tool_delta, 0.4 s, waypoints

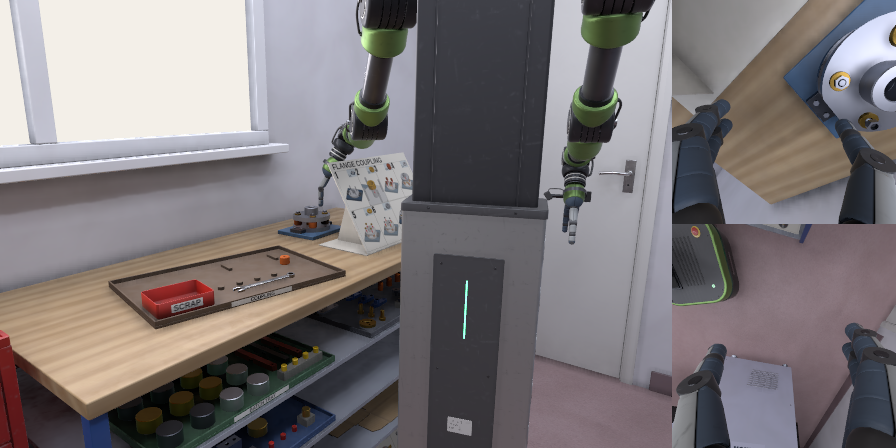R 715 392 1509, 0 100 0, 36 0 93, 126, tips 0 -75 146, 12 74 147, -12 74 147. L 9 330 1782, 12 99 1, -99 12 -9, 117, tips 0 68 146, 12 -66 148, -12 -66 147. Base. Camera 436, 0 23 97, 100 1 0

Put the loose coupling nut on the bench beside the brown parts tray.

R500500500500500500500 L498523487497496488467t500482499i500517499m500518499 B500500500
